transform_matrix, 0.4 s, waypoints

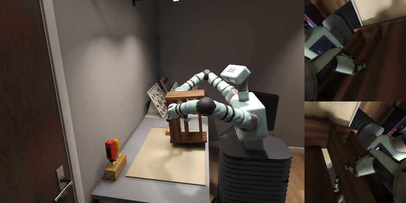R 441 -80 256, 11 97 -22, -88 -1 -47, 3, tips 32 32 102, 17 50 105, 4 44 102. L 442 21 256, 10 -97 -22, 88 -1 47, 2, tips 32 -32 102, 17 -50 105, 3 -44 101. Base. Camera 362 1444 821, 20 -93 -31, -98 -20 -4
right matrix: 0.459 -0.882 0.112 0.441 -0.250 -0.007 0.968 -0.080 -0.853 -0.472 -0.224 0.256; gripper: 0.003; thumb: 0.032 0.032 0.102; index: 0.017 0.050 0.105; middle: 0.004 0.044 0.102
left matrix: 0.457 0.883 0.103 0.442 0.246 -0.014 -0.969 0.021 -0.855 0.469 -0.224 0.256; gripper: 0.002; thumb: 0.032 -0.032 0.102; index: 0.017 -0.050 0.105; middle: 0.003 -0.044 0.101
base: 0.000 0.000 0.000

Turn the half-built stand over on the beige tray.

right matrix: 0.453 -0.882 0.128 0.477 -0.262 0.006 0.965 -0.082 -0.852 -0.471 -0.229 0.244; gripper: 0.000; thumb: 0.018 0.074 0.066; index: 0.015 0.013 0.078; middle: 0.004 0.033 0.095
left matrix: 0.451 0.884 0.119 0.478 0.258 -0.002 -0.966 0.022 -0.854 0.467 -0.229 0.245; gripper: 0.000; thumb: 0.018 -0.074 0.067; index: 0.015 -0.013 0.078; middle: 0.004 -0.034 0.097
